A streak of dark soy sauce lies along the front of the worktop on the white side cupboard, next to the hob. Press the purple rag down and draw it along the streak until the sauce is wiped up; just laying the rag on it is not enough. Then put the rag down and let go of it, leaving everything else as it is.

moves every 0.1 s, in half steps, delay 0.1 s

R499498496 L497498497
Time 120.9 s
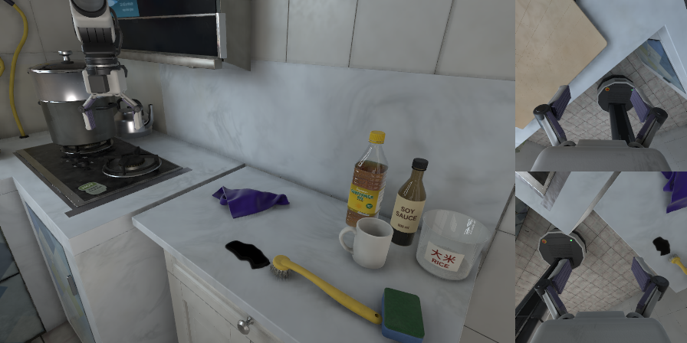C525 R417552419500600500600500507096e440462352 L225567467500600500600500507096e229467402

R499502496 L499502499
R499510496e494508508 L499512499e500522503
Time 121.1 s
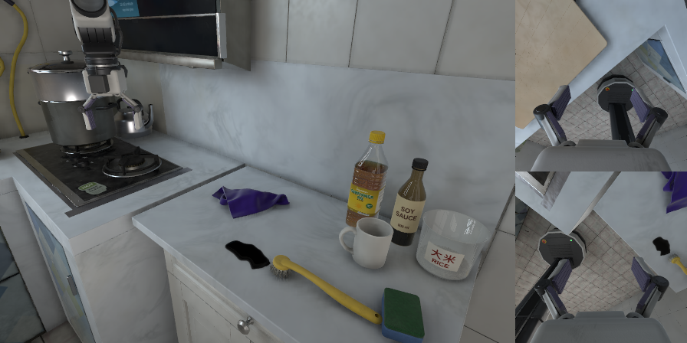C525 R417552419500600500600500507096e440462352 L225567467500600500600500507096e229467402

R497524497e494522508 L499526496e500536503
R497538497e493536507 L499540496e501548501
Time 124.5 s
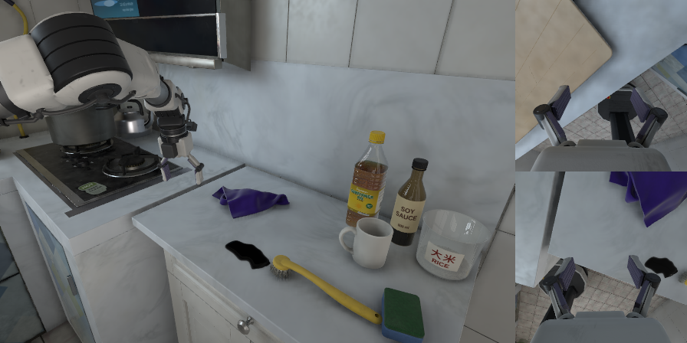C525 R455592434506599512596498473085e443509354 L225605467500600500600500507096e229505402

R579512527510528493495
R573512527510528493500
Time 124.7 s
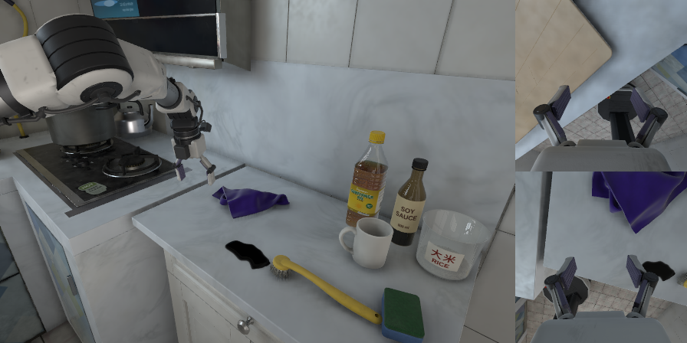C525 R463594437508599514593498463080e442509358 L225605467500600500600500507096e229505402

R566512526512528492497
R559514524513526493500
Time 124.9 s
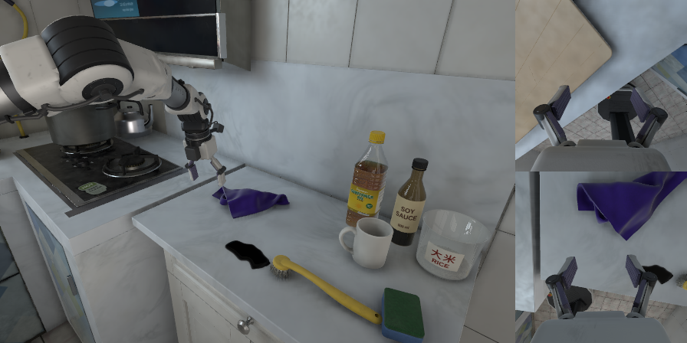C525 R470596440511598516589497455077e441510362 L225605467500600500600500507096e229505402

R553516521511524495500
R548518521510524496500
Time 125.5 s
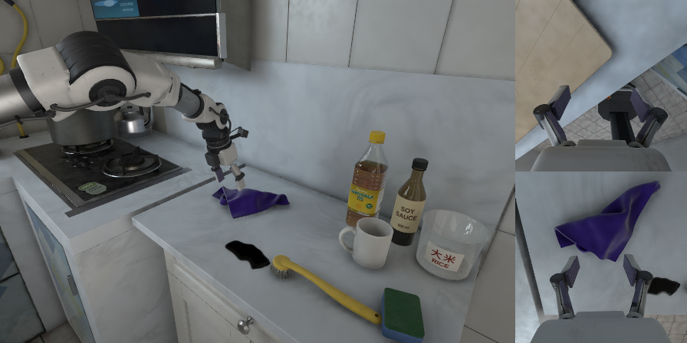C525 R483602446520596521575499434073e437515372 L225605467500600500600500507096e229505402

R515510507506512497500
R506504503504508499500
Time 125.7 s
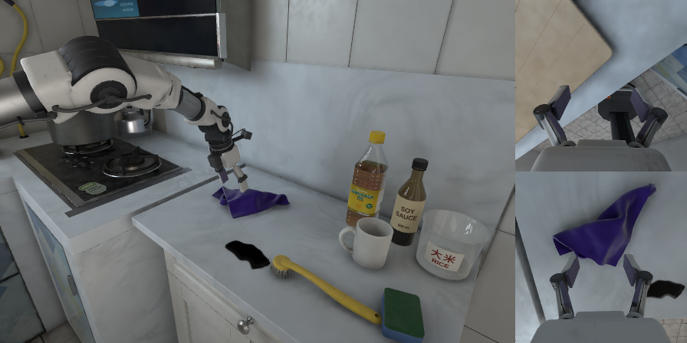C525 R485603447521595522573500431073e436516374 L225605467500600500600500507096e229505402

hold
hold
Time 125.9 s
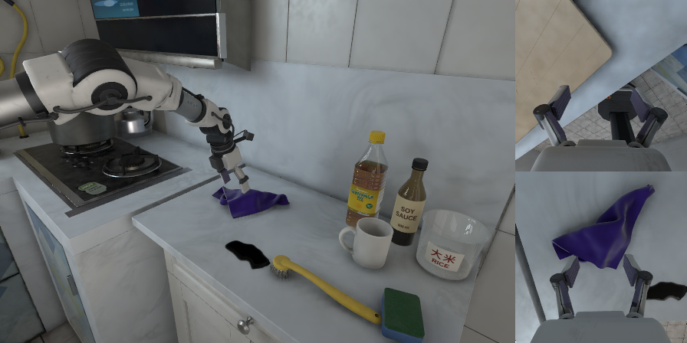C525 R485603447521595522572500430073e436516374 L225605467500600500600500507096e229505402

hold
R499496496
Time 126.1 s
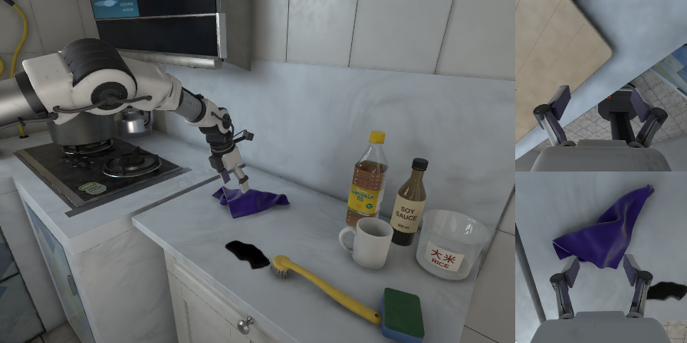C525 R485603447521595522572500431073e436516374 L225605467500600500600500507096e229505402

hold
R497498497
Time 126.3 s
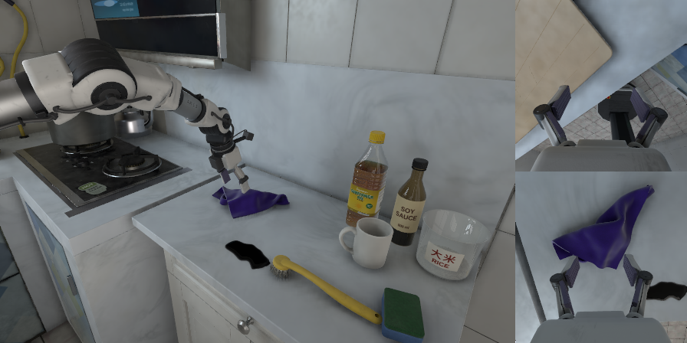C525 R485603447521595522572500431073e436517374 L225605467500600500600500507096e229505402

R497502497
R499506499
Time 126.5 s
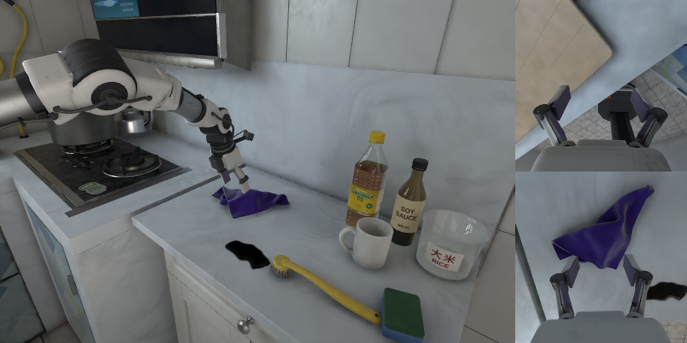C525 R485603447521595522572500431073e436517374 L225605467500600500600500507096e229505402

R500508497
R500510500
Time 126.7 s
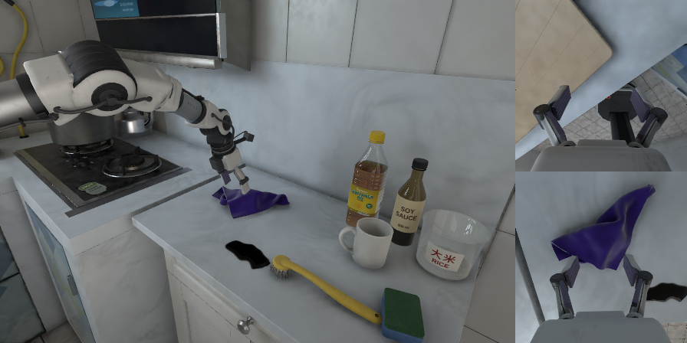C525 R486604448521595522572500431073e436518375 L225605467500600500600500507096e229505402

R500510500
R500510500
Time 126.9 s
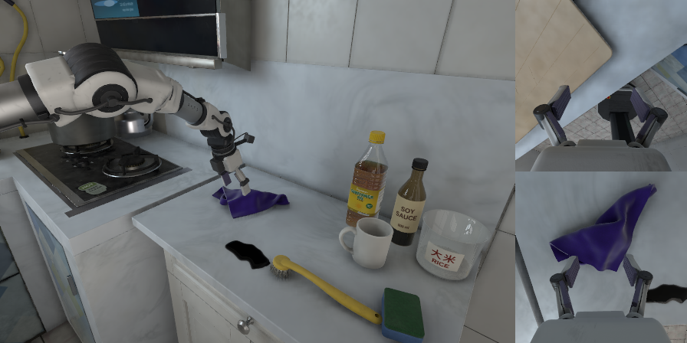C525 R486606448521595522572500431073e435519376 L225605467500600500600500507096e229505402

R499506499
R500508497
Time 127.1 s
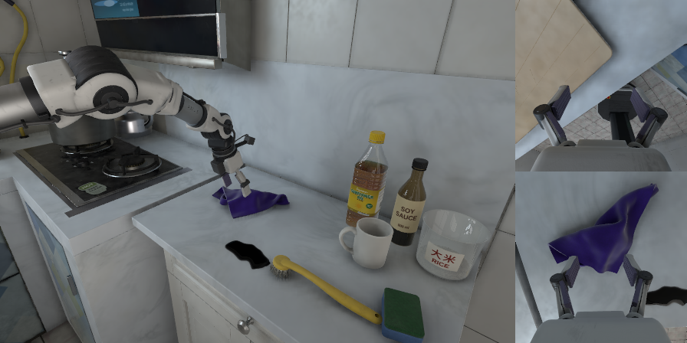C525 R486607448521595522572500431073e435519377 L225605467500600500600500507096e229505402

R500508497
R500510497
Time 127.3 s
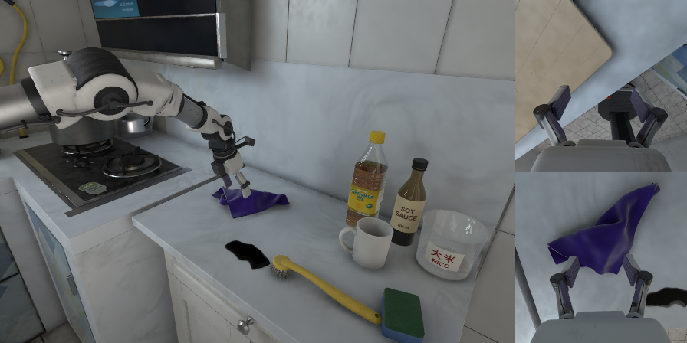C525 R486608448521595522572500431073e434520378 L225605467500600500600500507096e229505402

R499508499
R499508501
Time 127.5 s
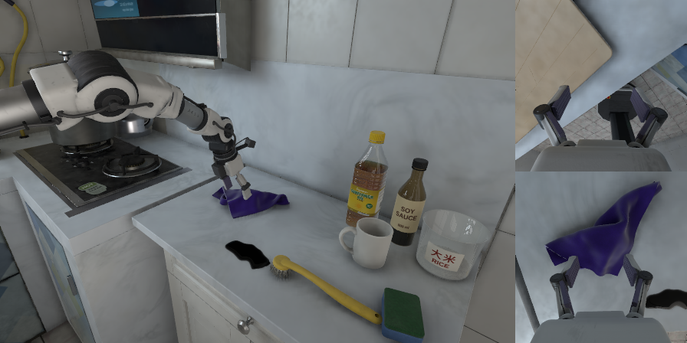C525 R487609448521595522572500431073e434521378 L225605467500600500600500507096e229505402

R499508501
R499508501
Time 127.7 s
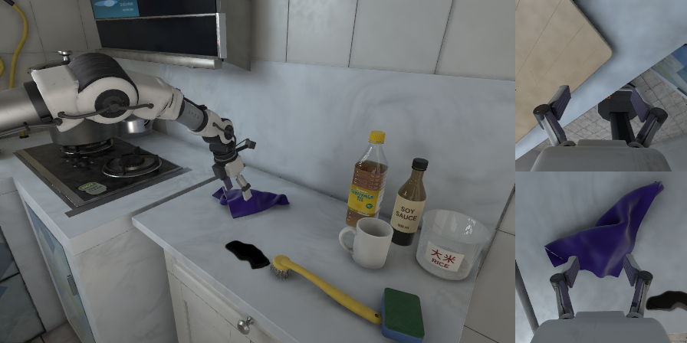C525 R487611449521595522572500431073e434522380 L225605467500600500600500507096e229505402

R500508500
R499508499
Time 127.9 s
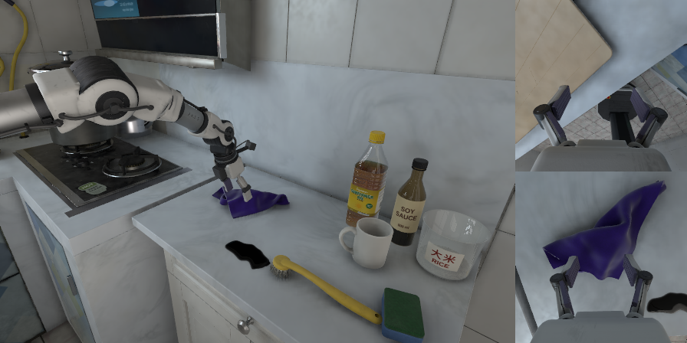C525 R487612449521595522572500431073e433523381 L225605467500600500600500507096e229505402

R500508497
R500508497
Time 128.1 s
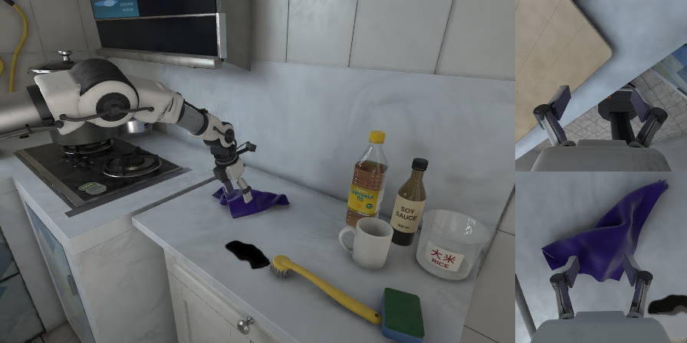C525 R487613450521595522572500431073e433524381 L225605467500600500600500507096e229505402

R501510499
R500508500
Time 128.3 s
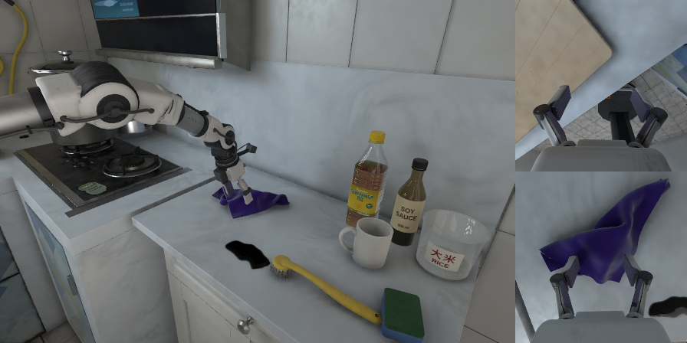C525 R488614450521595522572500431073e432526382 L225605467500600500600500507096e229505402

R499506499
R497502500501500499497
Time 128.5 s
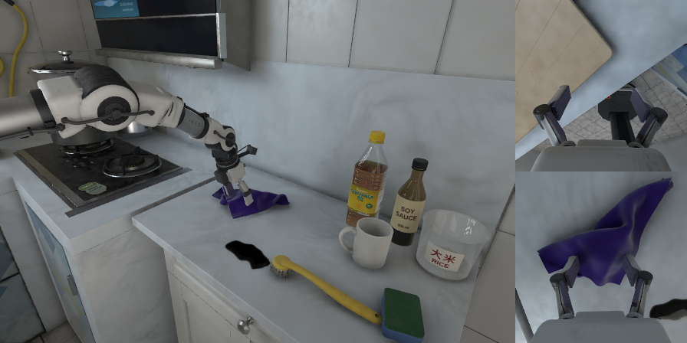C525 R488616450521595522572500431073e432527383 L225605467500600500600500507096e229505402

R499502499
R499502499500500500490
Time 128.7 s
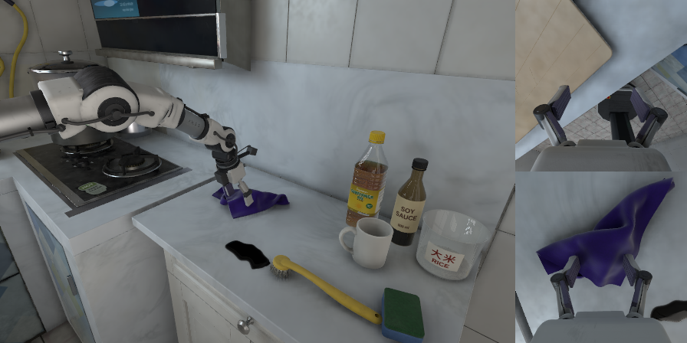C525 R488616450522595523572500431070e432527383 L225605467500600500600500507096e229505402

R500504497500500500505
R499504499500500500510
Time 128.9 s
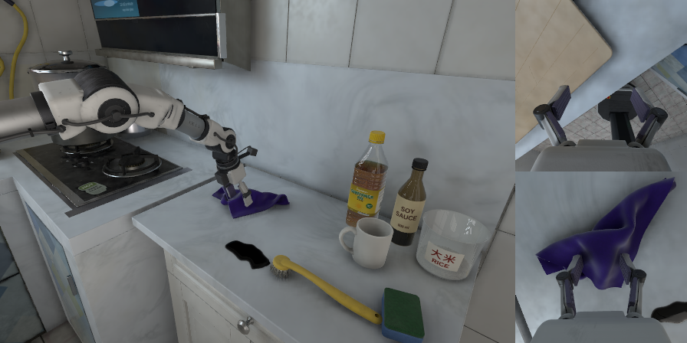C525 R488617451521595522572500431065e432528384 L225605467500600500600500507096e229505402

R497504497
R497502497
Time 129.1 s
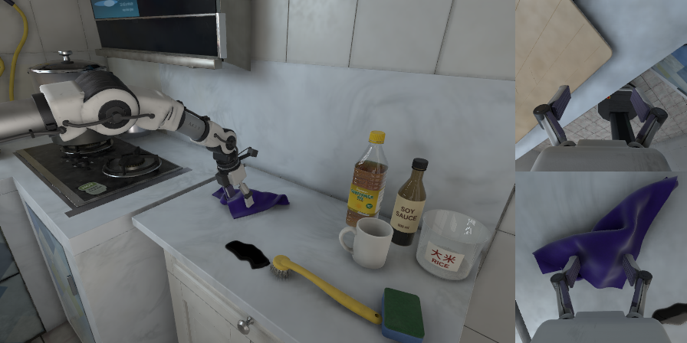C525 R488617451521595522572500431072e431529384 L225605467500600500600500507096e229505402

R499502499
R499502499
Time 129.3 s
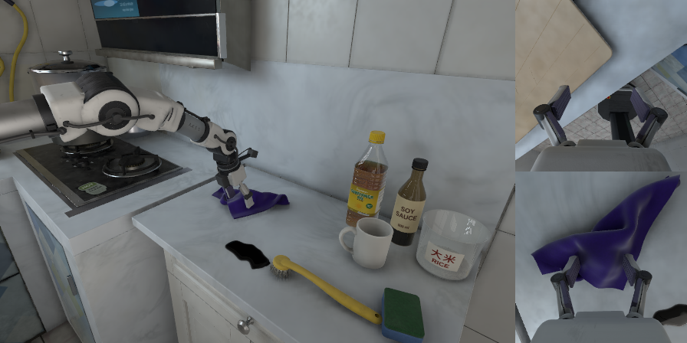C525 R488618451521595522572500431072e431530385 L225605467500600500600500507096e229505402

R499504499
R500504497
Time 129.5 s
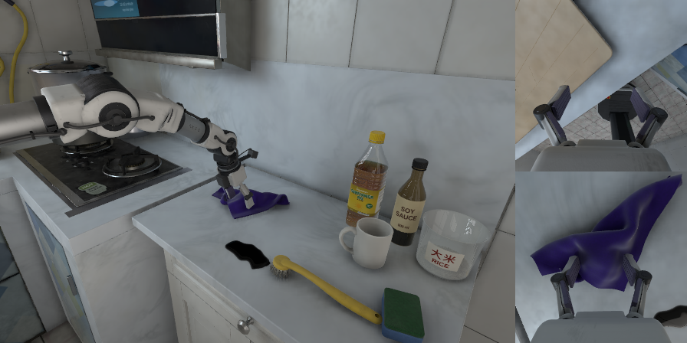C525 R489619451521595522572500431072e431531385 L225605467500600500600500507096e229505402

R500504497
R499504499
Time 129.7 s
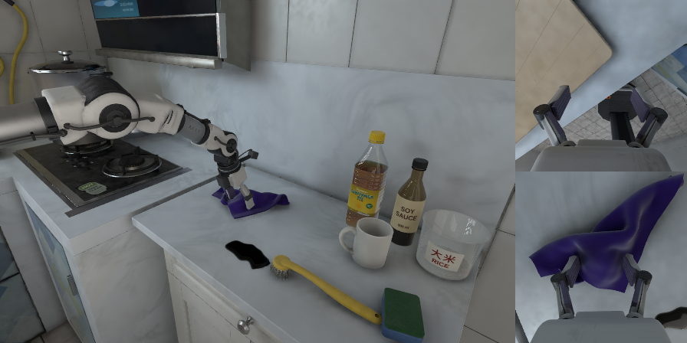C525 R489619451521595522572500431072e431532385 L225605467500600500600500507096e229505402

R499504499
R499504499
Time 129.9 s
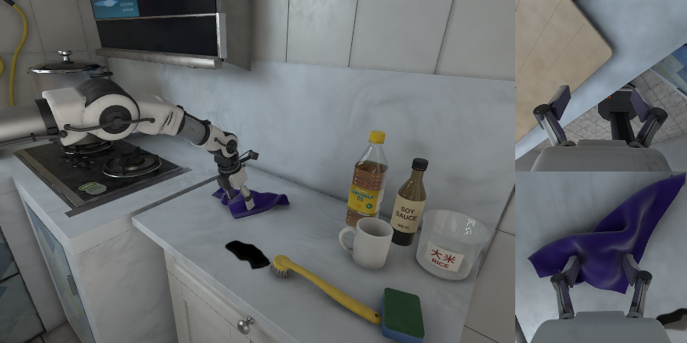C525 R489620451521595523572500431072e430533386 L225605467500600500600500507096e229505402

hold
hold
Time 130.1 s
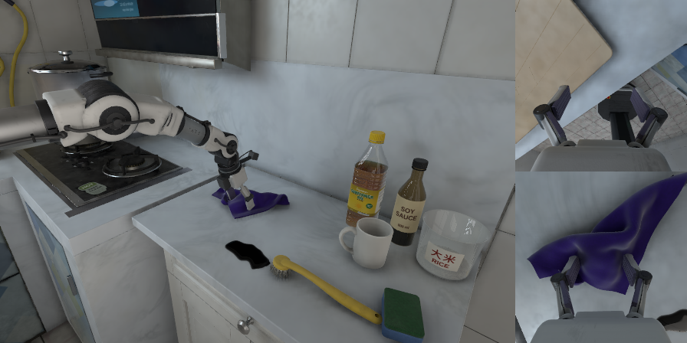C525 R489620451521595523572501431072e430533386 L225605467500600500600500507096e229505402

R497498497
hold
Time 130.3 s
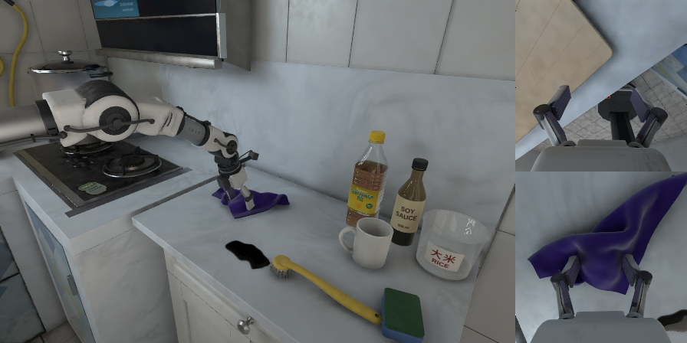C525 R489620452521595523572501431072e430533386 L225605467500600500600500507096e229505402

R499498496
hold
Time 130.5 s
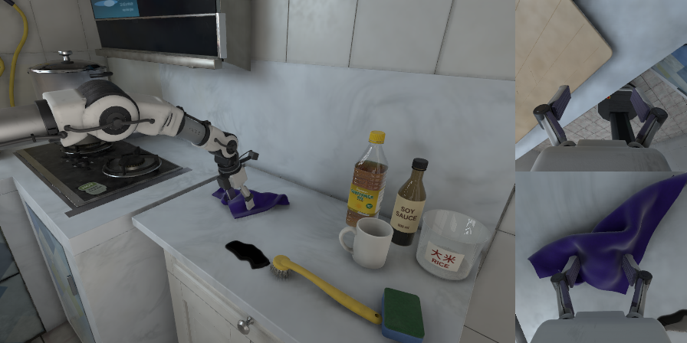C525 R489620452521595523572501431072e430533386 L225605467500600500600500507096e229505402

hold
hold
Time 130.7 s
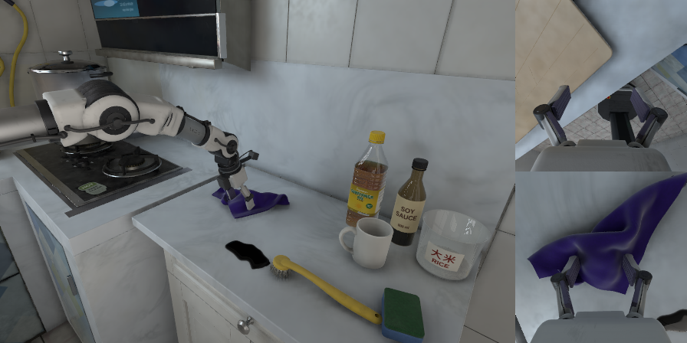C525 R489620451521595523572501431072e430533386 L225605467500600500600500507096e229505402

R497498497499500499490
R497498494499500499490
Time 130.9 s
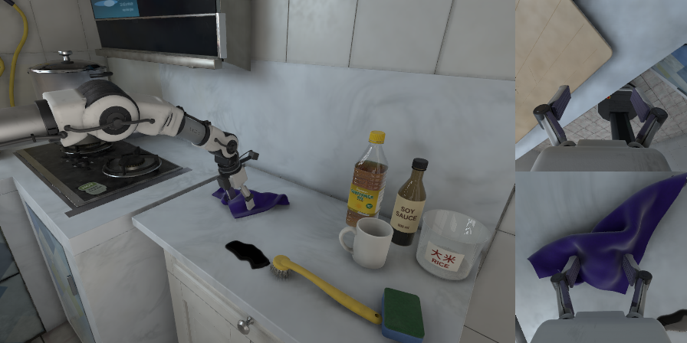C525 R489620452521595523572500431068e430533386 L225605467500600500600500507096e229505402

R497498494499500499490
R497498494500500500490
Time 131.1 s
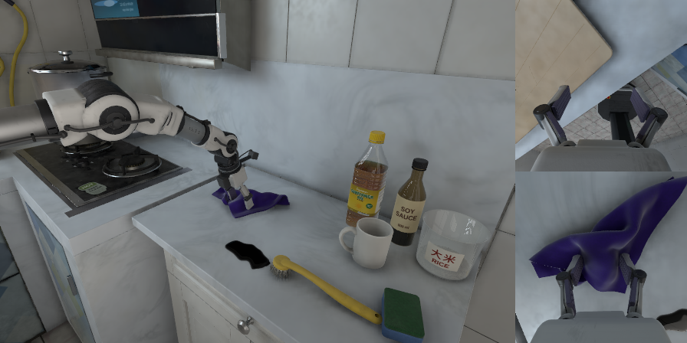C525 R489619451521595523572500431062e430532386 L225605467500600500600500507096e229505402

R499498496500500500490
R497500494499500499490
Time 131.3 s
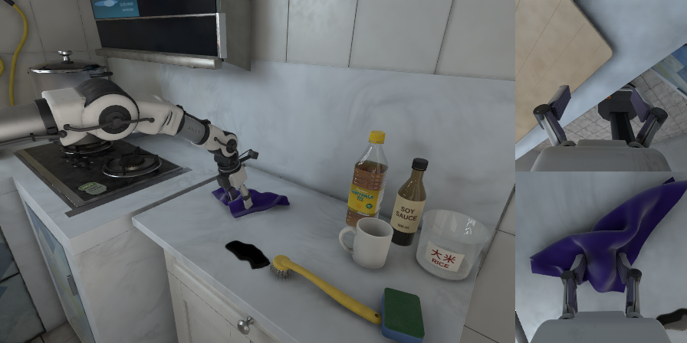C525 R489619452521595523572501431053e430532386 L225605467500600500600500507096e229505402

R497500494499500499490
R497502494499500499490
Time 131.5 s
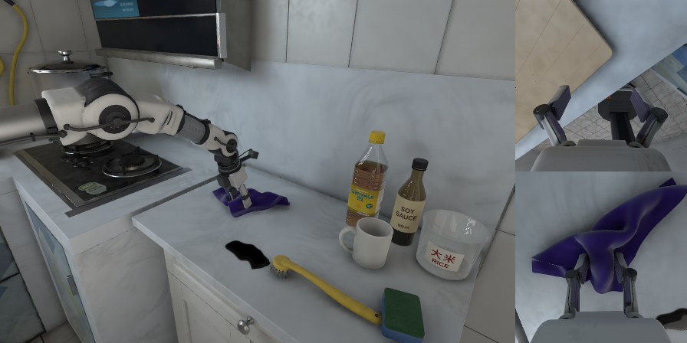C525 R489619452521595523572501431040e430532386 L225605467500600500600500507096e229505402

hold
R499502493
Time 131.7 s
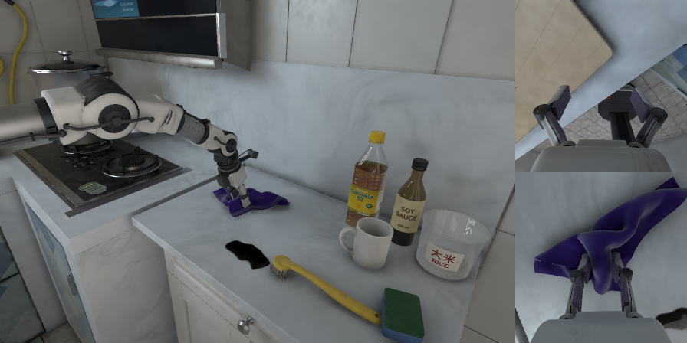C525 R489619452521595523572500431034e430532386 L225605467500600500600500507096e229505402

R499502493499502499490
hold
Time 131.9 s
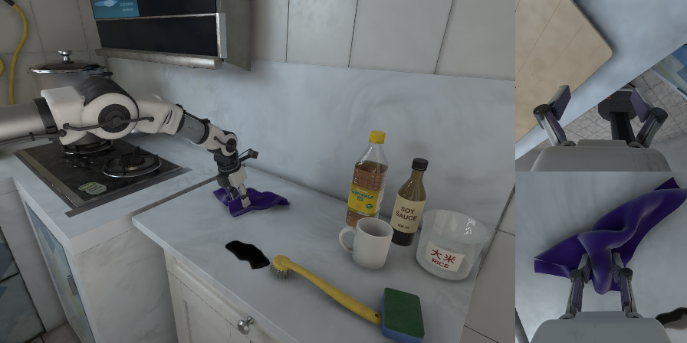C525 R489619451521595523572500431025e431531385 L225605467500600500600500507096e229505402

R499500496
hold
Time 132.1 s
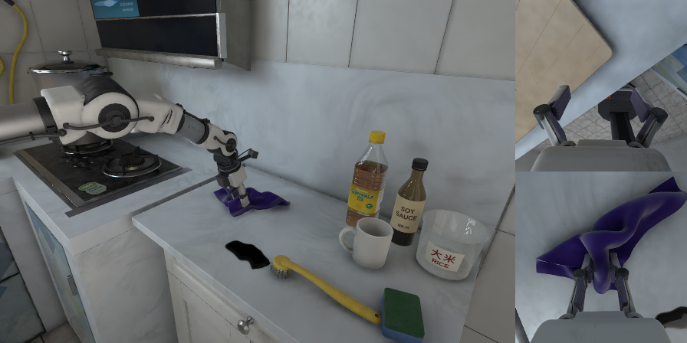C525 R489619451522595523572500430025e431531385 L225605467500600500600500507096e229505402

R499502496500500500490
R497500494500500500490
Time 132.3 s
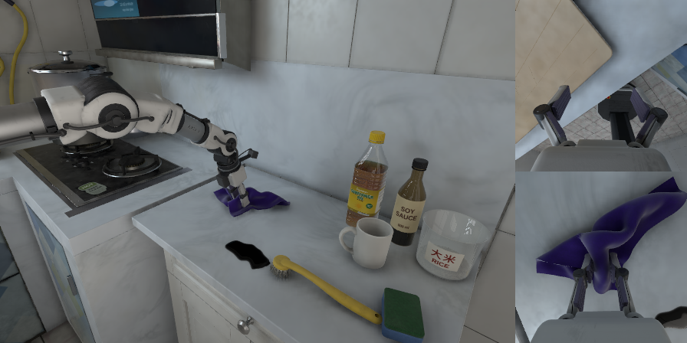C525 R489619451522595523572500430019e431531385 L225605467500600500600500507096e229505402

R499500493499500499492
hold
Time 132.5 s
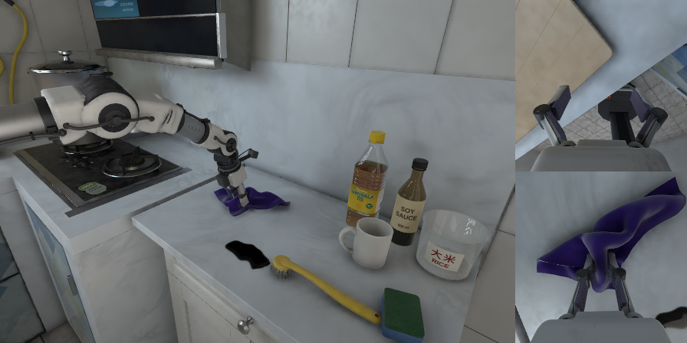C525 R489619451522595523572500430017e431531385 L225605467500600500600500507096e229505402

R499502496500500500491
R497502494500500500491
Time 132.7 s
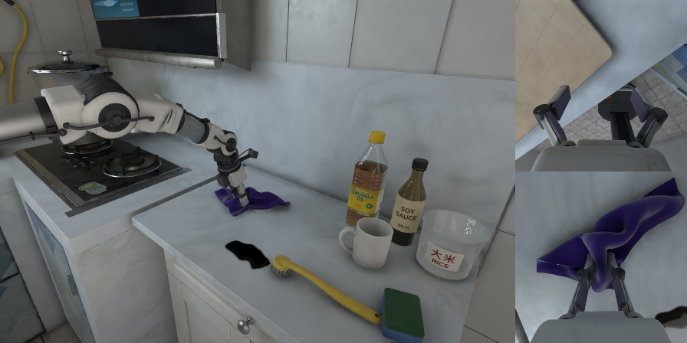C525 R489619451522595523572500430015e431531385 L225605467500600500600500507096e229505402

R497500494499498499492
R497500494499498499492
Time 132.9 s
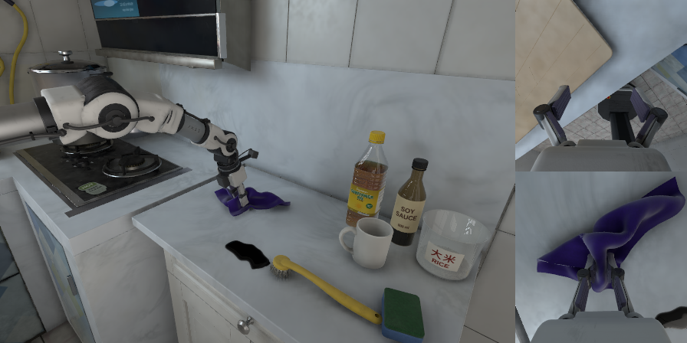C525 R489619451522595523572500430015e431531385 L225605467500600500600500507096e229505402

R499500496500500500492
hold
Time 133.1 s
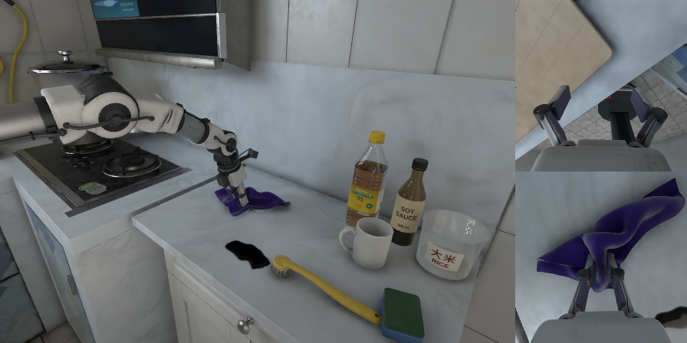C525 R489619451522595523572501430015e431531385 L225605467500600500600500507096e229505402

hold
hold
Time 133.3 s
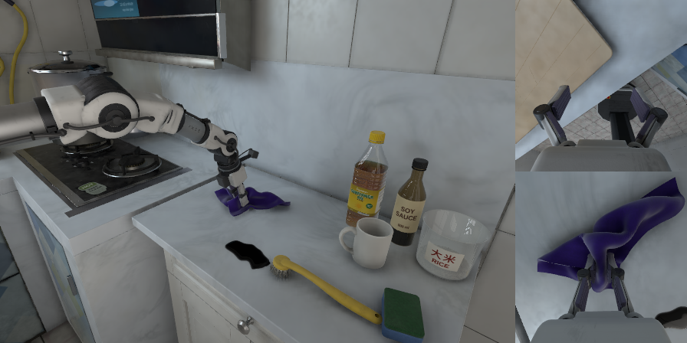C525 R489618451521595523572501430015e431531385 L225605467500600500600500507096e229505402

hold
R497498494 L499496499
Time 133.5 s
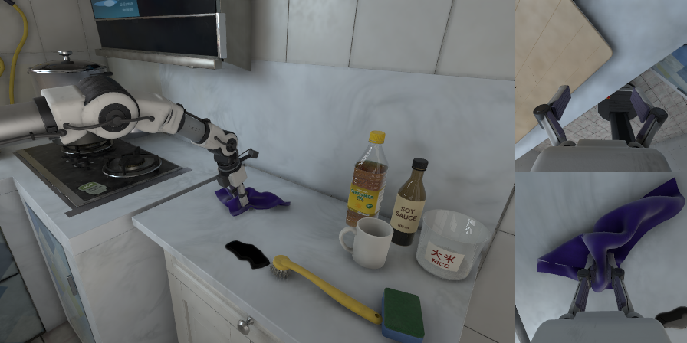C525 R489618451521595523572501430015e431531385 L225605467500600500600500507096e229505402

R497488494e496496507 L499486499e500496503
R497472494e494480508 L499470499e500478503
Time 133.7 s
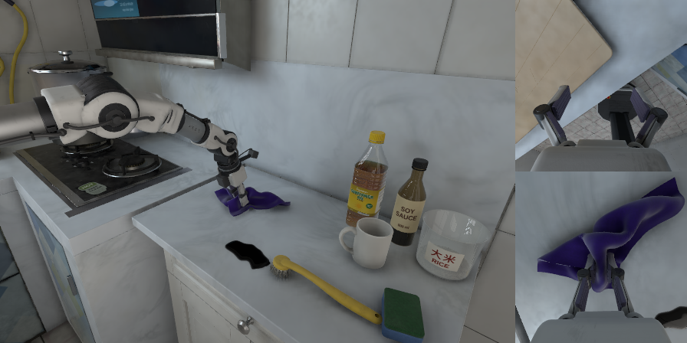C525 R489618451521595523572501430015e431530385 L225604467500600500600500507096e229504402

R497454497e494464508 L499454496e501462504
R496442496e496454507 L499444496e501456501
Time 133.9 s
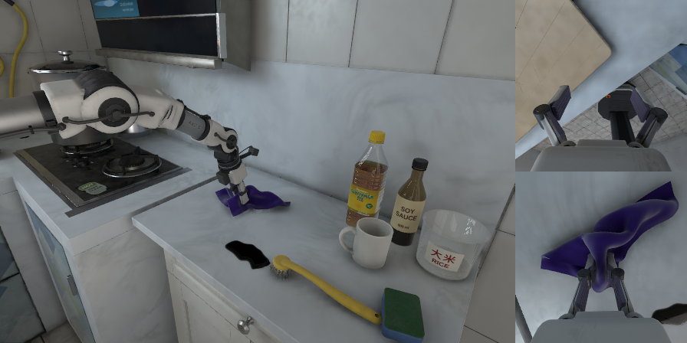C525 R489614451521595523572501430015e431526385 L225600467500600500600500507096e229500402

R496432496e497448503 L497434497e501450499
R496438496e497454503 L497442497e501456501
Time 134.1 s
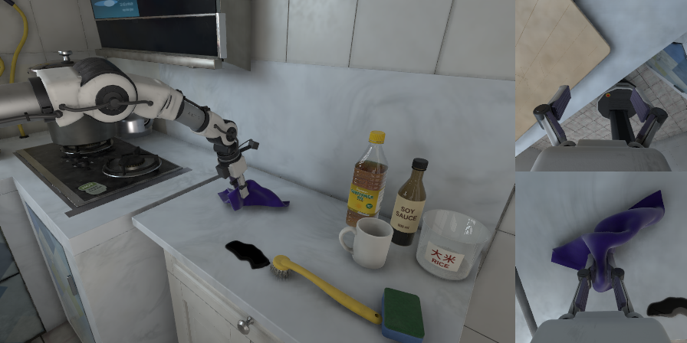C525 R489608451522595523572501430015e431520385 L225593467500600500600500507096e229494402

R496446496499498499500e496460507 L497452497e501462504
R496452496e494462508 L500456497e501464504
